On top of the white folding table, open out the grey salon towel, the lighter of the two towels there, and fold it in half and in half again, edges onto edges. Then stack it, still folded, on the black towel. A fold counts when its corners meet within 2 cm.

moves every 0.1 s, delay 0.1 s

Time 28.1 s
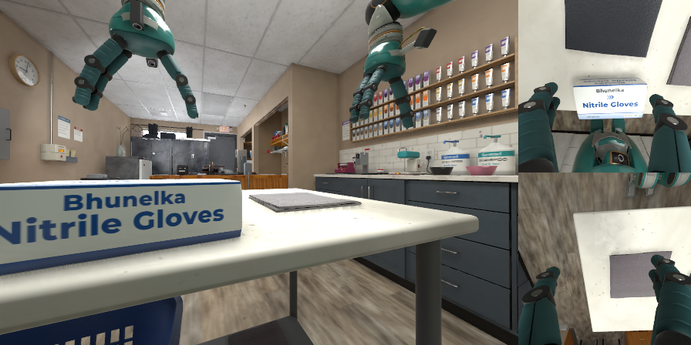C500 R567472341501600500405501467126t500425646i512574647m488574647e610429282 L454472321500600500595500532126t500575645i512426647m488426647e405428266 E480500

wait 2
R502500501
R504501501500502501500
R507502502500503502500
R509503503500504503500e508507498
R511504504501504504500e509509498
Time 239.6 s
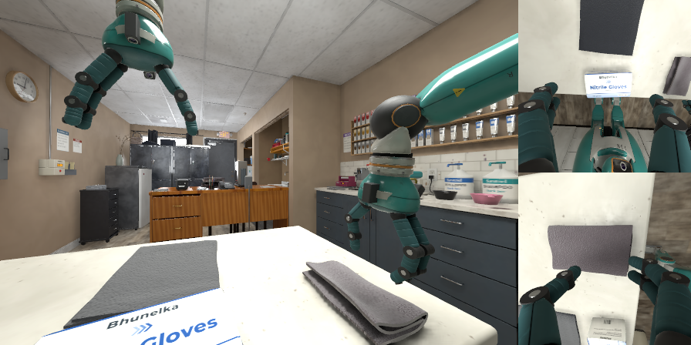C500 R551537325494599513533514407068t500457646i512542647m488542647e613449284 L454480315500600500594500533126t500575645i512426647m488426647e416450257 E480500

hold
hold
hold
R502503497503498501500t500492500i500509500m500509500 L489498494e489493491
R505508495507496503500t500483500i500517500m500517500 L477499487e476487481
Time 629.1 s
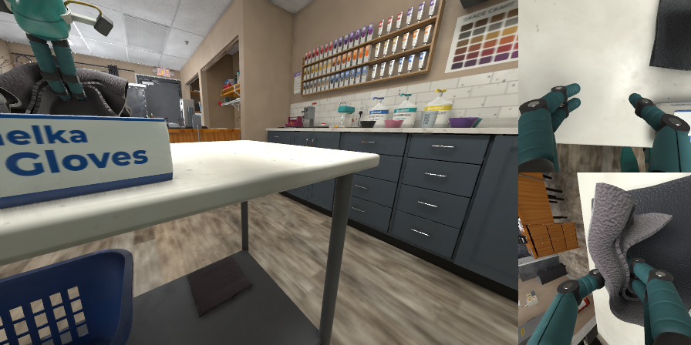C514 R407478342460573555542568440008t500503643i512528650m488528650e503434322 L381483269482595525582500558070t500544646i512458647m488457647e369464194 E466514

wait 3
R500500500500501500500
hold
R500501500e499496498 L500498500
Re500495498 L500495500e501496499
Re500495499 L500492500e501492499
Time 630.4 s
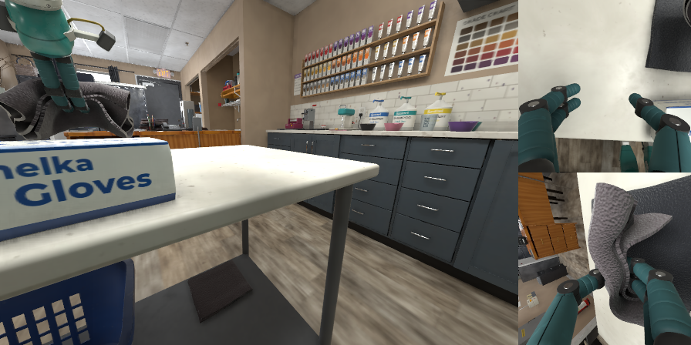C514 R409483344462573556541568439008t500503643i512528650m488528650e505434322 L382481271483595525583500556070t500544646i512458647m488457647e370463196 E466514

Re499487497 L500479500e503478497
Re498489496 L500479499500500500500e504477496
R500501500e498488495 L500478500501500501500e504475495
Re498488494 L500478500e504475496
R500502500e498490493 L500478500e504477497
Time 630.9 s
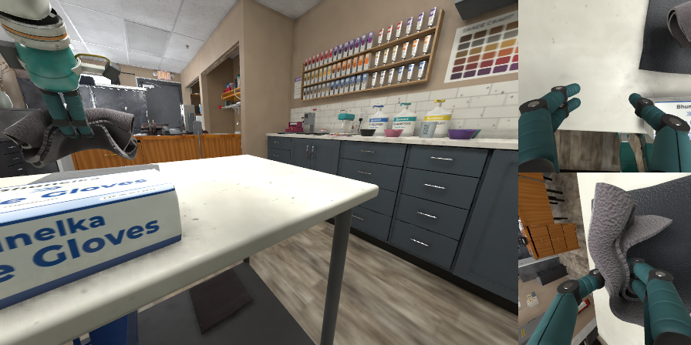C515 R410495338460573556542568440008t500503643i512528650m488528650e505440316 L384481265481595526581500558070t500544646i512458647m488457647e375462188 E466514

Re498490492 L500478499e505477497
Re499488490 L500479500e506476495
Re499491489 L501483500e506478495
R500500499e499492487 L500484500e507479495
Re499494487 L500487500e507482495
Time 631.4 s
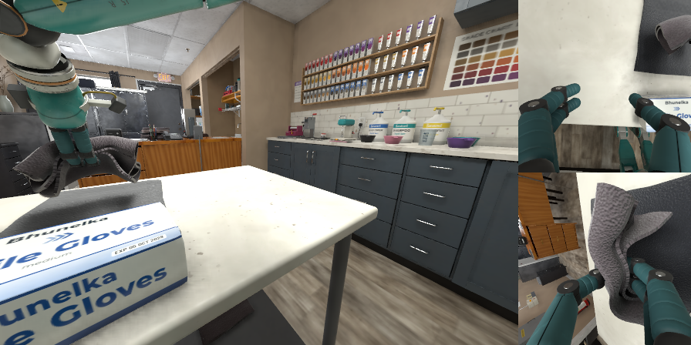C514 R407511341461573556541568439008t500503643i512528650m488528650e501449313 L380485269482595526582500557070t500544646i512458647m488457647e373465190 E466514

R500499500e500495488 L500490500e506485496
R501500500e500498491 L500494500e505489498
Re501497493 L499495501499500499500e504492499
R500498500 L499498501e503496500
R500499499 L500501500e501499500
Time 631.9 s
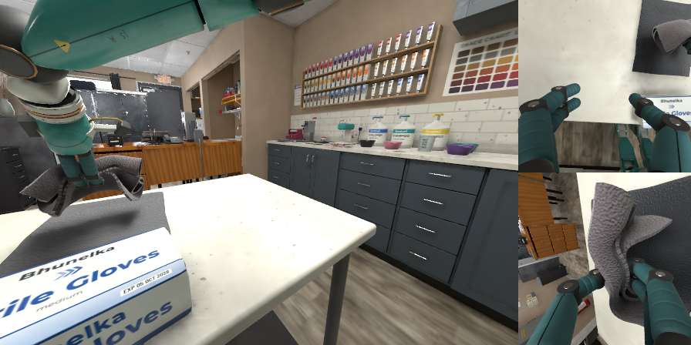C515 R414524339462573556540568439008t500503643i512528650m488528650e507460303 L387493266483595525583500556070t500544646i512458647m488457647e381470186 E466514

L500500500
L500500500
hold
hold
hold
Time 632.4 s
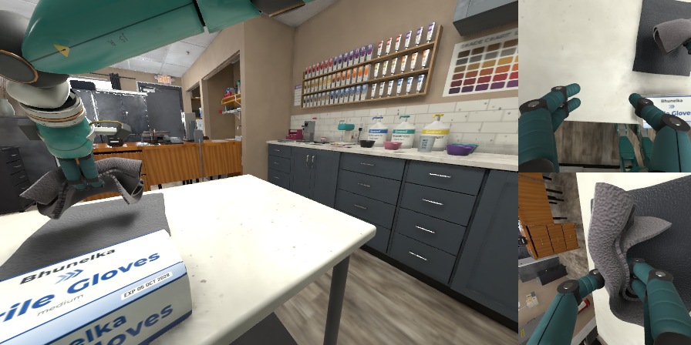C514 R414522341462573556541568439008t500503643i512528650m488528650e507458306 L386492269483595525583500556070t500544646i512458647m488457647e382468188 E466514

E504501
E524504
E555509
E588514
E609517
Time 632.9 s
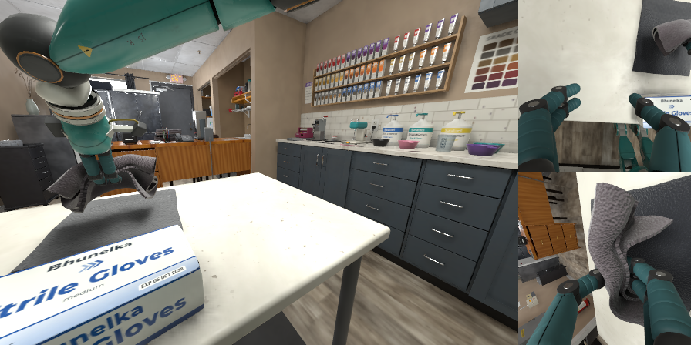C515 R419522346465573558537568437008t500503643i512528650m488528650e511458305 L388491275484595526585500552070t500544646i512458647m488457647e380468195 E471515

E611517
E594514
E561509
hold
hold
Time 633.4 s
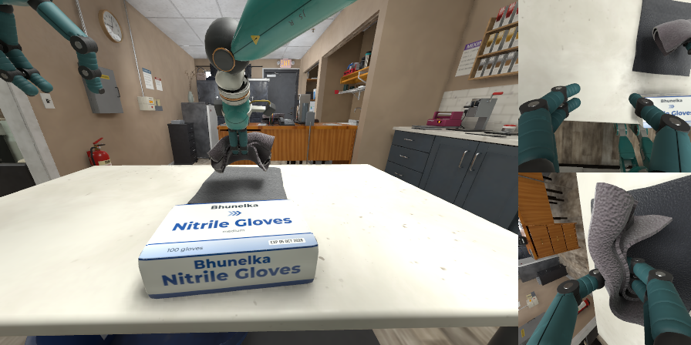C520 R487521369499573568501568427008t500503643i512528650m488528650e546457288 L425490323499595530600500502070t500544646i512458647m488457647e377467258 E501520

hold
hold
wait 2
R500502502
R500505503
R500509504
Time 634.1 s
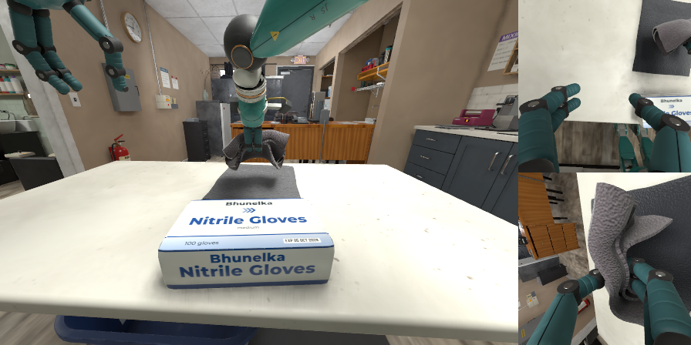C520 R497521370503573568496568427008t500503643i512528650m488528650e550457285 L432490328501595530600500495070t500544646i512458647m488457647e380467266 E503520

R501510505
R501510505500500499500
R500511504
R500511503
R500511502
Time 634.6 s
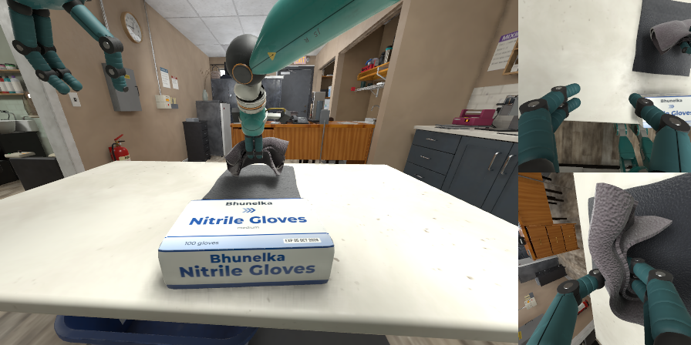C520 R498526372504573568496568427008t500503643i512528650m488528650e548462285 L432490328501595530600500495070t500544646i512458647m488457647e380467266 E503520

R500511501
R500512500
R500511499
R500511498
R500510497
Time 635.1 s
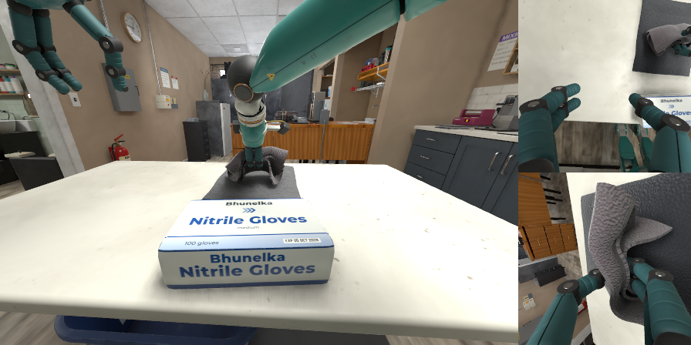C520 R498533372504573568496568427008t500503643i512528650m488528650e547466285 L432490328501595530600500495070t500544646i512458647m488457647e380467266 E503520

R500508497
R500505498
R499504499
hold
hold
